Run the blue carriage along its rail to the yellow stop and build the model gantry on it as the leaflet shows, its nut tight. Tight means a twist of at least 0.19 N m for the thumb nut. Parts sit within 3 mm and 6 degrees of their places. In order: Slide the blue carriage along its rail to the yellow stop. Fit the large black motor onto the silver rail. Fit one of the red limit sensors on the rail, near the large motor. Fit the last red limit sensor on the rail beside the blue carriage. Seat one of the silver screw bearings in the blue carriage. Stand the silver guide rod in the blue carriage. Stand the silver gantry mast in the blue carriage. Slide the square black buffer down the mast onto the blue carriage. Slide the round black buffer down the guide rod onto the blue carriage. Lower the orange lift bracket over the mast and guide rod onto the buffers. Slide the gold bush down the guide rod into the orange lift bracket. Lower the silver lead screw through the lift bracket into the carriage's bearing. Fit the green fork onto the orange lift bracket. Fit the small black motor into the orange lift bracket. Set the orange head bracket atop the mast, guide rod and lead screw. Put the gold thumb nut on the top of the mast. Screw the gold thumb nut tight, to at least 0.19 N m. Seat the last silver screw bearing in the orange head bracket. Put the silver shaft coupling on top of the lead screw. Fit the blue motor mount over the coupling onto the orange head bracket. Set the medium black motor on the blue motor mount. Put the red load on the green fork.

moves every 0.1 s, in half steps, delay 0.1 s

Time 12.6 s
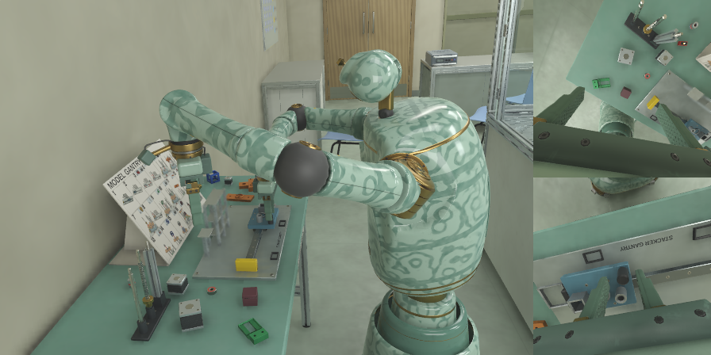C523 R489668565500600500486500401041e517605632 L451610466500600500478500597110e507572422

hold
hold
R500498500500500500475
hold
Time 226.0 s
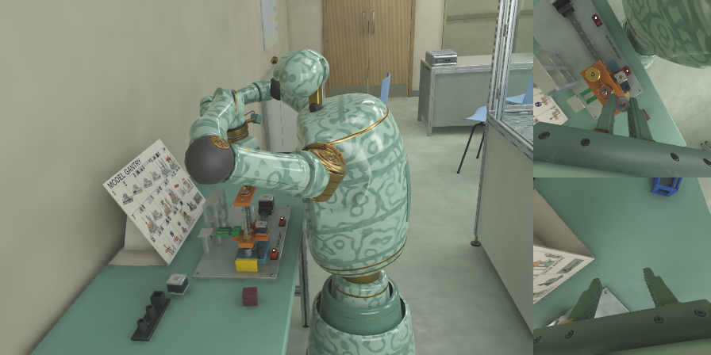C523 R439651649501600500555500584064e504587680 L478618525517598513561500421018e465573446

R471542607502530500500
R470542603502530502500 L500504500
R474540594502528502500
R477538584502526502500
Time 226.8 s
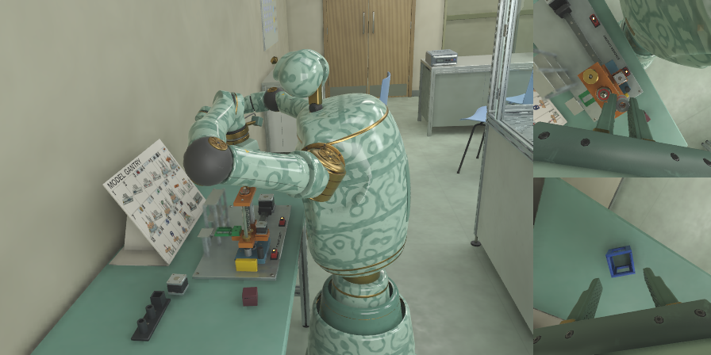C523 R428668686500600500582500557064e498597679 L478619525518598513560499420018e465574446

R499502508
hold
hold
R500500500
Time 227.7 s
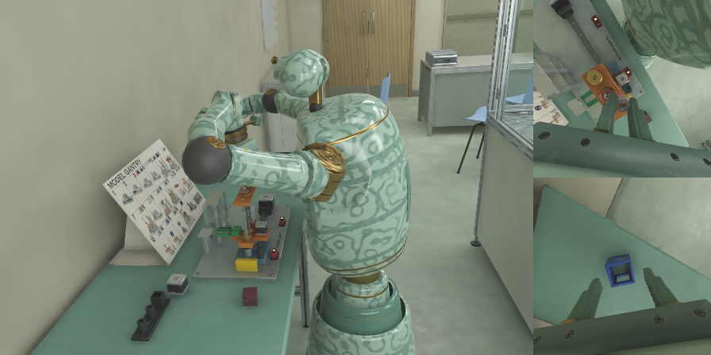C523 R427669688500600500583500555064e497598678 L476619527518597513560500420018e463574448

L487506515
L493510511
L497512506
L500512502
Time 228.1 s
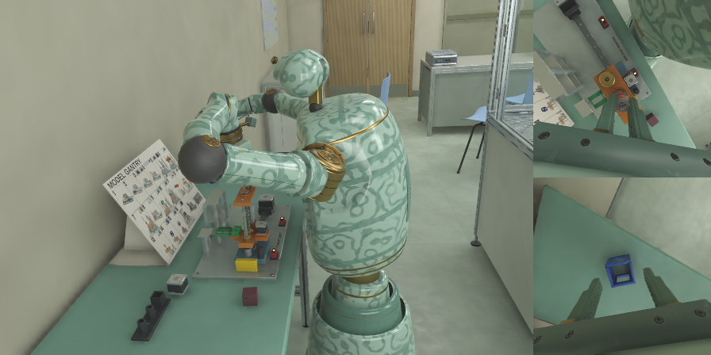C523 R427669688500600500583500555064e497598678 L473621531518597514560501420018e461575451

L502514498
L502514498
L500512500
L500508500
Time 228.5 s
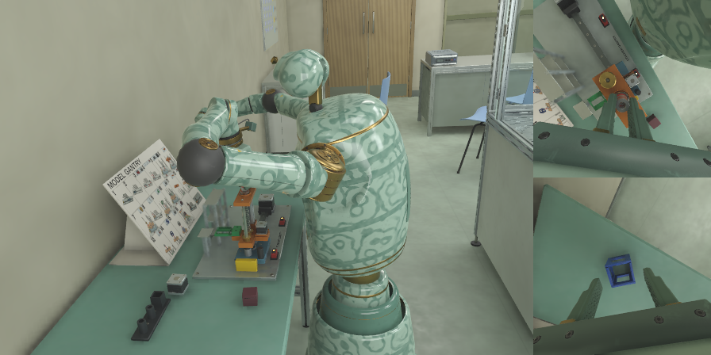C523 R427669688500600500583500555064e497598678 L473625531517597514560501420018e460576451

L502504500
hold
hold
L502502500500500500510
L502502500500500500509
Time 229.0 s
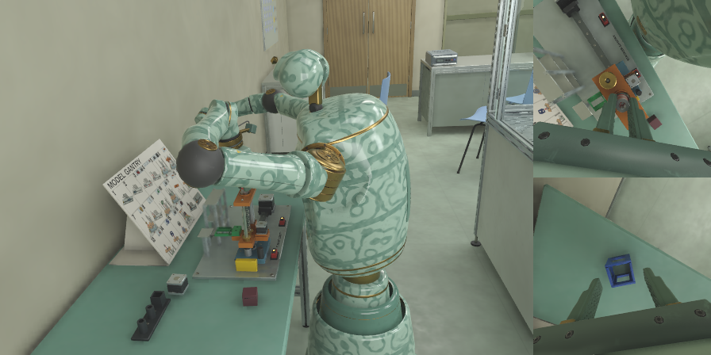C523 R427669688500600500583500555064e497598678 L473626531517597514560501420018e460577451

hold
hold
R502504498 L500494498
R500512498 L500488498
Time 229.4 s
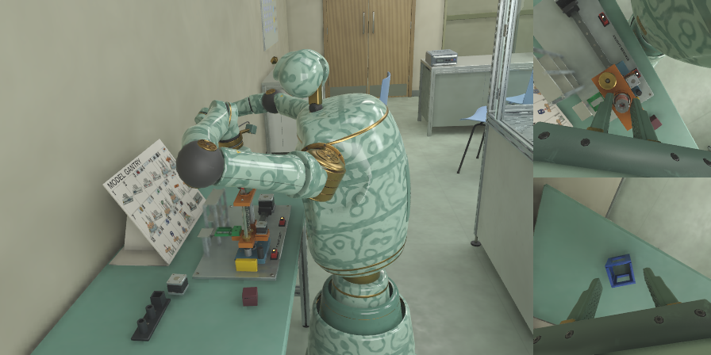C523 R427669688500600500583500555064e497598678 L473626531517597514560501420027e460577451

R498522498 L498478496
R498532498 L496470496
R500530498 L496470496
R502518500 L498476496
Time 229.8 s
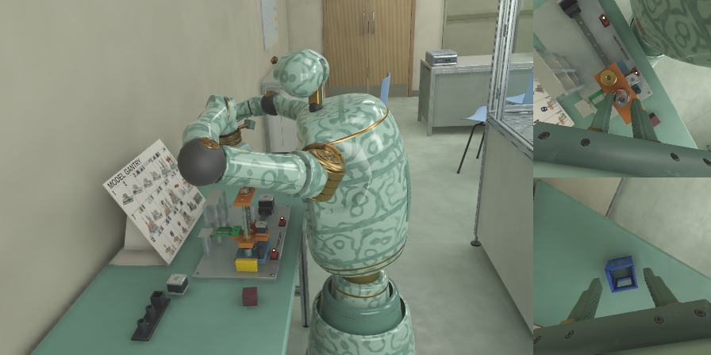C523 R426675688500600500583500555064e496601677 L472622531517597514560501420027e461575450

L500484496
hold
R500500500
R500500500500500500469
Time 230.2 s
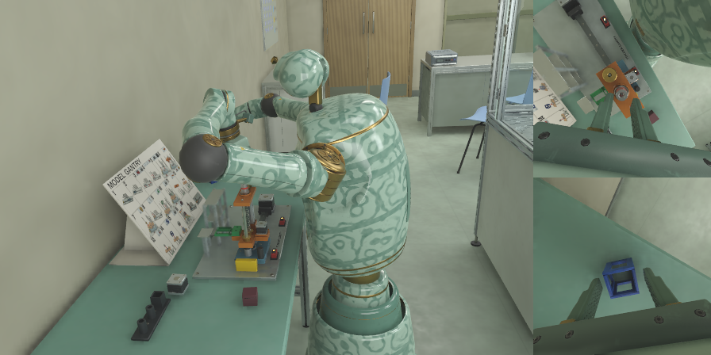C523 R426677688500600500583500555064e496602677 L472618530517597514560501420027e462574450

hold
hold
hold
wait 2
R502492498 L487502491500494500537e509500487
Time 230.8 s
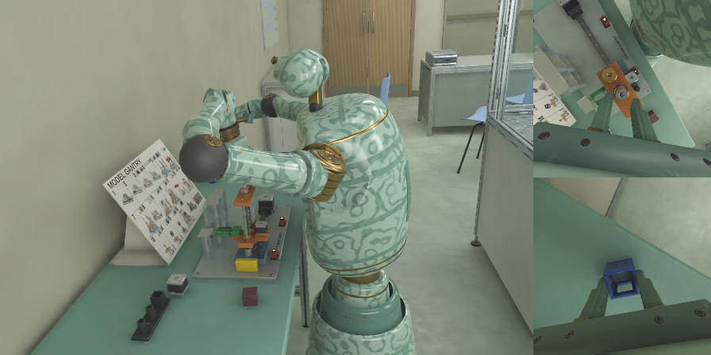C523 R426677688500600500583500555041e496602677 L471618530517597514560501420027e462574450

R503482492e506484503 L470508478500486500500
R510468473500496500500e517474509 L449520460500476500500
R514456449500492500500e521470510 L431536447500468500500
R522450426500490500500 L425554444500466500500
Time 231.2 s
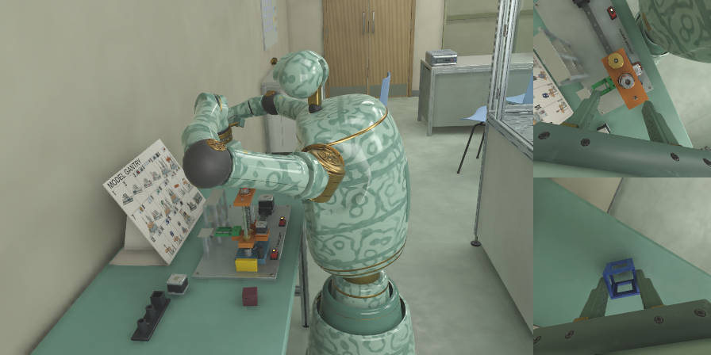C523 R427675687500600500583500556041e497599678 L466620527516597515566501425064e465576445

R527448409498486498500 L425568446500466500500
R530450401498484498500 L427578448498466500500
R530450399498484498500 L430584450498468500500
R530452397498486498500 L432588449498470502500
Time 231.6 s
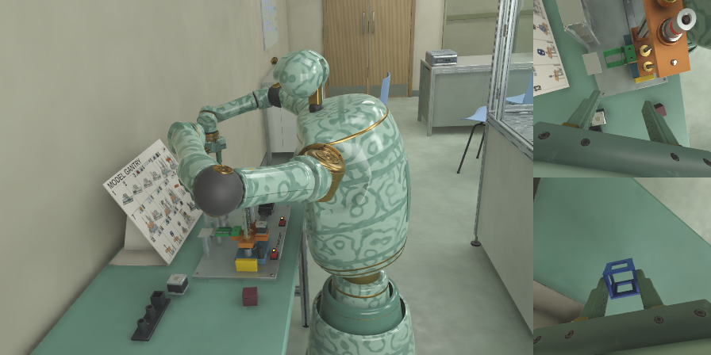C523 R433662667499600501577500564041e503593681 L448635513513597519585499447064e470586435

R530452397498486498500 L434588451498472502500
R532452397500484498500 L436586453500472502500
R532454397500484498500e482468481 L438584457500472502500
R530454397498484498500e478464478 L451572464498478502500
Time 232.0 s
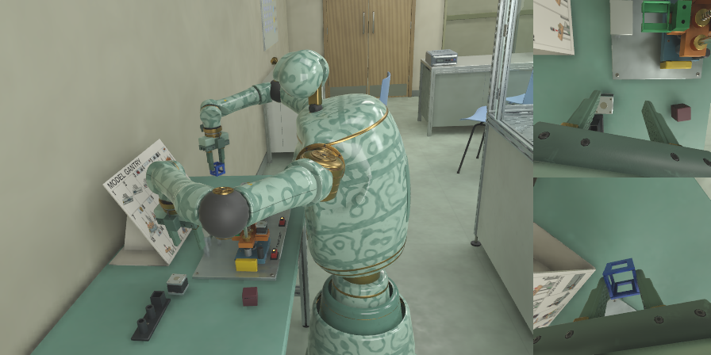C523 R439652645500600501569500573041e503588679 L433655502509597521594499466064e472596432

R529454395498484498500 L462560473498482502500
R531456395498484500500 L477538484
R531456395498484500500 L489520491500494502500
R531456395500484498500 L498508496
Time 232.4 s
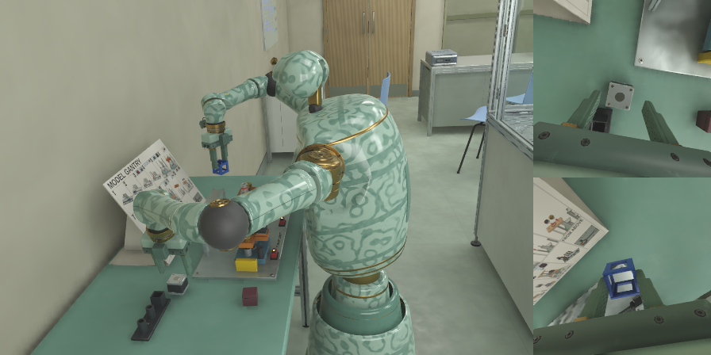C523 R446642622500600501560500580041e497580674 L425668496506598521598499479064e471601432

R531458395500484498500
R531460395498484498500
R531460393498484498500 L500498502
R531460393498484500500
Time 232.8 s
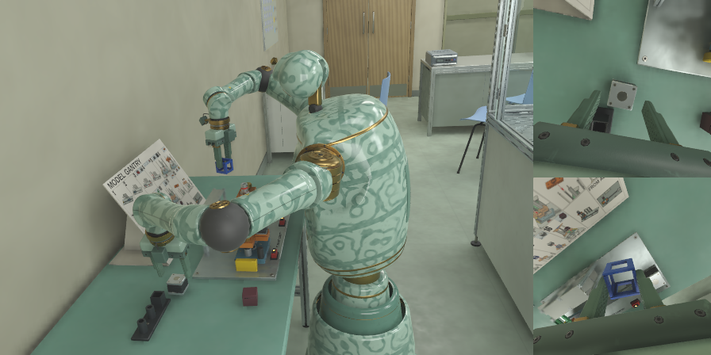C523 R453633600500600501549499587041e488573663 L424670495505598521598499480064e471601432

R531460393498484500500
R531460393498484498500
R531460391498482498500
R533462391498482498500e476468408
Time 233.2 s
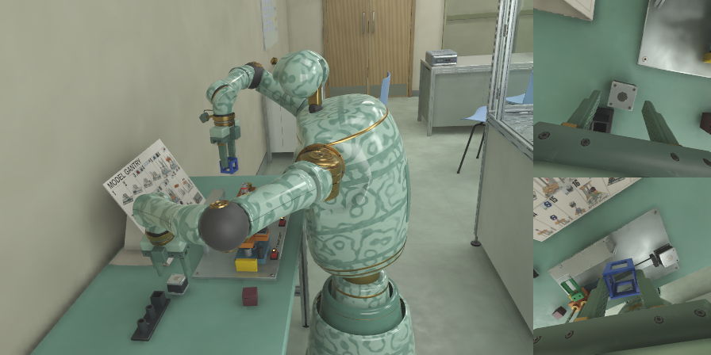C523 R460625577500600501539499592041e479567646 L424669496505598521598499480064e471601432

R533464391498484498500
R533462391498484500500
R533464395498484500500
R530470401498486500500
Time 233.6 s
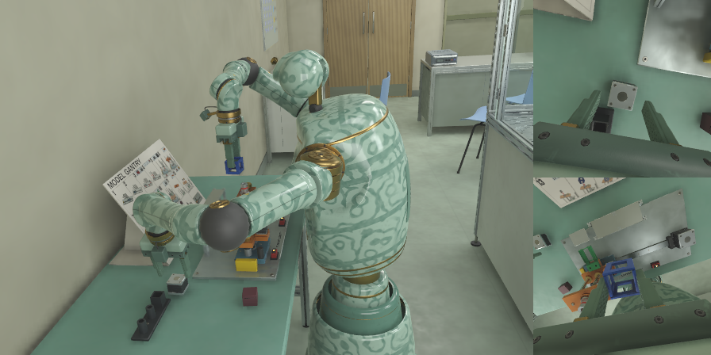C523 R466617554500600501527499596041e475560625 L424669495505598521598499480064e471601432

R529476409498486498500
R522484428498488498500
R516492449498492500500
R511498467
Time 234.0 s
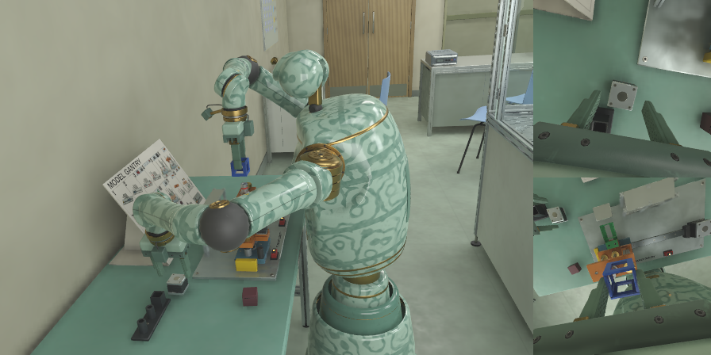C523 R472612535501600502517498599041e476557607 L424670495505598521598499480064e471601432

R506502481498498500500
R503506492
R502508498
R502506500
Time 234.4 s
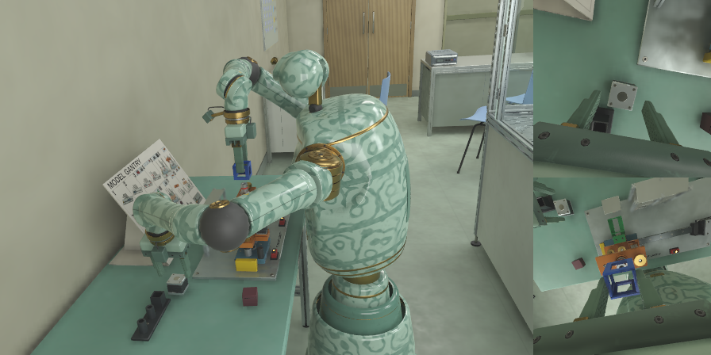C523 R473612530500600501515499599041e476557603 L424669495505598521598499480064e471601432

R500504502
hold
hold
R502498500
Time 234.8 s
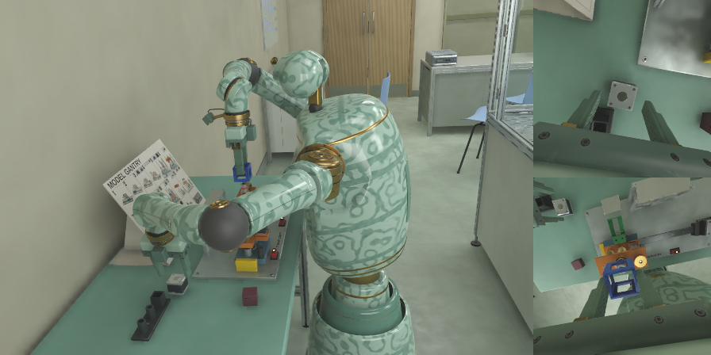C523 R473613530500600501515499599041e476558603 L424669496505598521598499480064e471601432

hold
R502500500
R502506498500498500500
R502512498
R502518500
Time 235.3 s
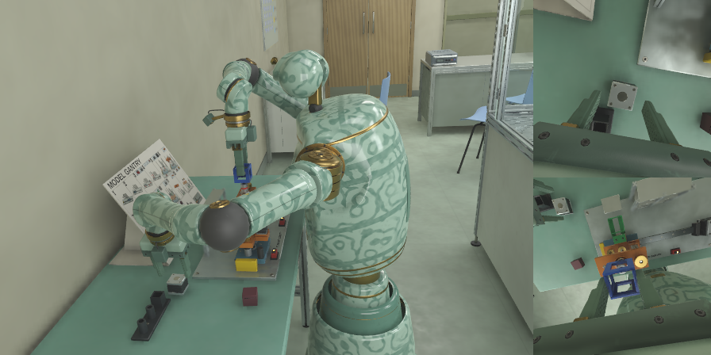C523 R474614530500600501514499599041e476558603 L424669496505598521598499480064e471601432

R502522500
R502524500
R502526500
R500524500
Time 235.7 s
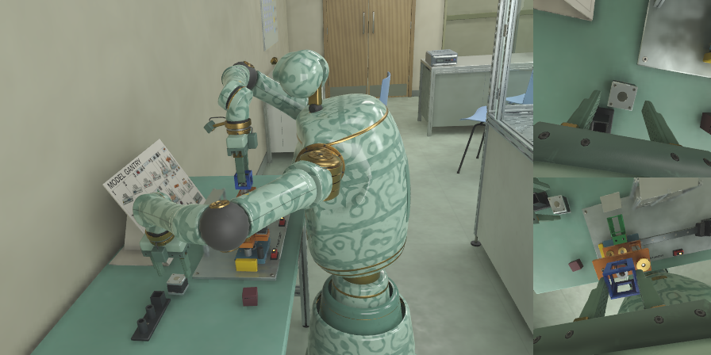C523 R474620530500600501514499599041e474561602 L424669495505598521598499480064e471601432

R500520500
R502516500
R502512500
R500508500
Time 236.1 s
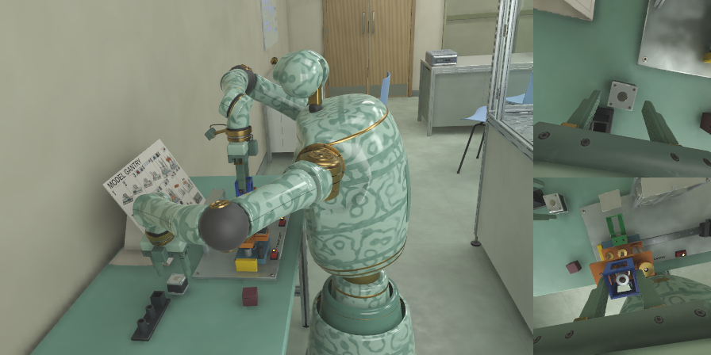C523 R474624530500600501514499599041e472563602 L424669495505598521598499480064e471601432

R500506500
R502504500
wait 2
R502506500
R502510500
R502514500
R502518500
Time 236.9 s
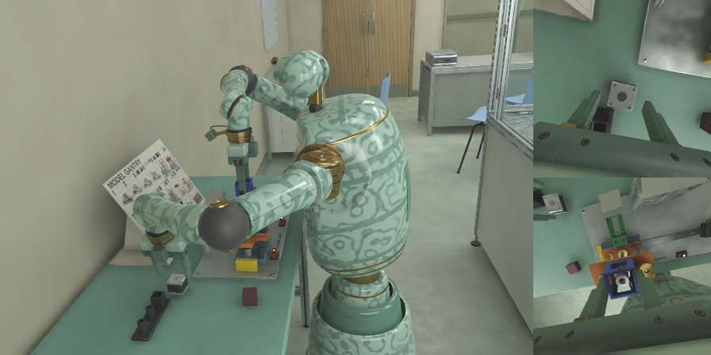C523 R474625530500600500514500599041e472563602 L424669496505598521598499480064e471601432

R502520498
R502520498
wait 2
R502518498
R502514498
R502508498
